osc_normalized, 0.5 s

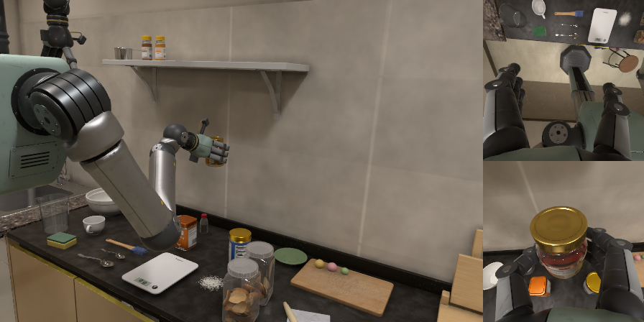R 705 -111 1207, 92 1 -39, 1 -100 -1, 59, tips 0 -41 145, 23 34 147, 0 36 147, -23 38 147. L 351 236 1463, 0 0 -100, 0 -100 0, 126, tips 0 76 145, 23 -74 147, 0 -74 147, -23 -74 147. Camera -332 -863 1488, 83 51 -23, 53 -85 4

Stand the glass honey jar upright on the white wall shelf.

[-0.080, -0.036, 0.756, 0.000, 0.000, 0.000, 0.29, 0.000, 0.000, 0.000, 0.000, 0.000, 0.000, 0.000, 0.000, 0.000, 0.000, 0.000, 0.000, 0.002, 0.001, -0.001, 0.000, 0.000, 0.000, -1.00, 0.000, 0.000, 0.000, 0.000, 0.000, 0.000, 0.000, 0.000, 0.000, 0.000, 0.000, 0.000]
